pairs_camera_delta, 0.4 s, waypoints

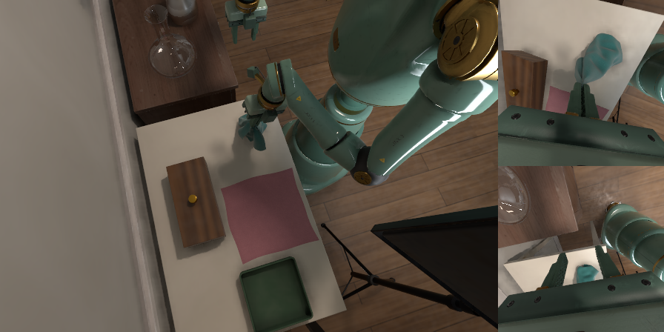R -15 -408 852, -7 30 95, 96 -25 15, 50. L 17 -133 812, -28 34 90, 90 -22 37, 3. Base. Camera 1738, 0 -28 -96

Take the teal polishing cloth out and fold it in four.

R: position x=+0 y=+0 z=+0 | L: position x=+2 y=+8 z=+7 rotation rx=-0.5 ry=+1.7 rz=+0.5 grip=+2 | base forward=+0 left=+0 turn_left=+0.0
